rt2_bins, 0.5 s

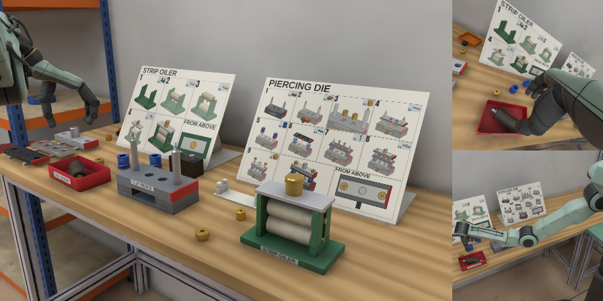R 624 433 175, 0 0 -100, 78 -63 0, 70, tips 19 12 148, 27 101 150, 5 102 150, -16 101 145. Base. Camera -127 -349 428, 87 38 -33, 40 -92 -1

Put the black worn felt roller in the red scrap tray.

0 128 128 137 128 128 128 94 128 128 128 128 128 128 128 127 128 128 128 128 128 128 128
